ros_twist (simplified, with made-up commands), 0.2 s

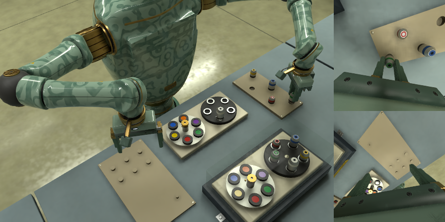R 431 -298 1042, 0 0 -100, -49 -87 0, 108. L 508 318 901, 0 0 -100, -87 50 0, 25. Camera 936 -494 1764, -58 34 -74, 58 81 -8

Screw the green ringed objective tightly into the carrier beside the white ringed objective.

right_twist: {linear: {x: 0.000, y: 0.000, z: 0.000}, angular: {x: 0.00, y: 0.00, z: 0.00}}
right_gripper: {position: 0.108}
left_twist: {linear: {x: -0.004, y: -0.006, z: 0.122}, angular: {x: 0.00, y: 0.00, z: 0.00}}
left_gripper: {position: 0.019}
